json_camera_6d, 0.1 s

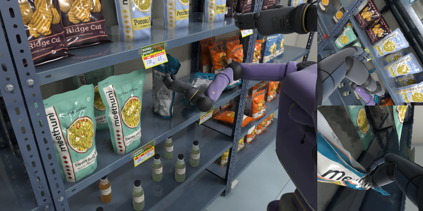R 50 -135 1142, -34 -78 53, -83 -2 -56, 0, tips 11 33 105, 26 45 105, 7 45 105. L 259 -242 665, -5 -44 90, 95 -31 -10, 83, tips 17 11 104, 26 -92 107, 7 -92 107. Camera 1547, -1 -89 -46
{"right": {"position": [0.050, -0.135, 1.142], "rotation": [-0.451, 0.625, 0.637, -0.825, -0.021, -0.564], "gripper": 0.000, "thumb": [0.011, 0.033, 0.105], "index": [0.026, 0.045, 0.105], "middle": [0.007, 0.045, 0.105]}, "left": {"position": [0.259, -0.242, 0.665], "rotation": [-0.320, -0.843, -0.433, 0.946, -0.306, -0.104], "gripper": 0.083, "thumb": [0.017, 0.011, 0.104], "index": [0.026, -0.092, 0.107], "middle": [0.007, -0.092, 0.107]}}

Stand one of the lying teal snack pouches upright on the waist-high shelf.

{"right": {"position": [0.064, -0.127, 1.139], "rotation": [-0.492, 0.592, 0.639, -0.811, -0.043, -0.584], "gripper": 0.000, "thumb": [0.020, 0.061, 0.092], "index": [0.026, 0.030, 0.097], "middle": [0.007, 0.038, 0.102]}, "left": {"position": [0.259, -0.242, 0.665], "rotation": [-0.320, -0.843, -0.433, 0.946, -0.306, -0.104], "gripper": 0.083, "thumb": [0.017, 0.011, 0.104], "index": [0.026, -0.092, 0.107], "middle": [0.007, -0.092, 0.107]}}
